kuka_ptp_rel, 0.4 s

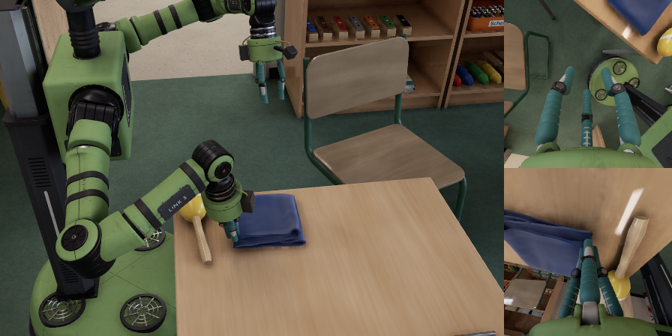R joints -16 73 33 126 88 -101 79, 351 -379 34, 16 14 -98, -76 -62 -21, 5. L joints 104 16 -78 84 -75 87 42, 481 -50 181, 6 -34 -94, -51 -82 26, 46. Torso joints 473. Camera 278 -1255 874, 10 79 -60, 99 -13 0

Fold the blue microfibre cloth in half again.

R: PTP_REL {A1 0.53, A2 0.93, A3 -0.26, A4 -2.11, A5 0.43, A6 0.23, A7 -1.49}
R: GRIP(0.4)
